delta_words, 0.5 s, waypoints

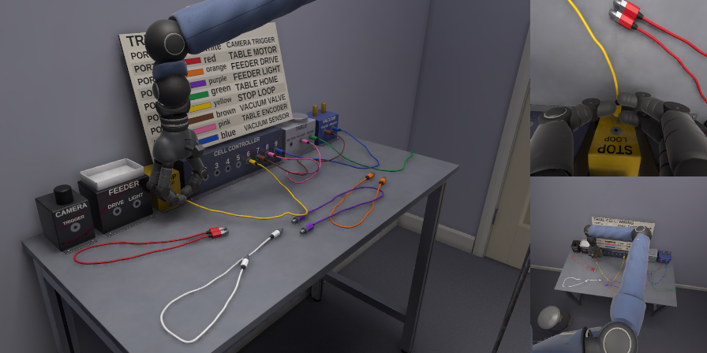R -200 462 890, -1 100 2, -68 1 -73, 2, tips 0 -15 160, 15 7 162, -15 12 160. Camera 505, 0 41 91, 100 0 0

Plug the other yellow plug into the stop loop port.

R left 7 up 2 away 8 tipaway 2 tipleft 2 close 2t500518488i500483489m500485492
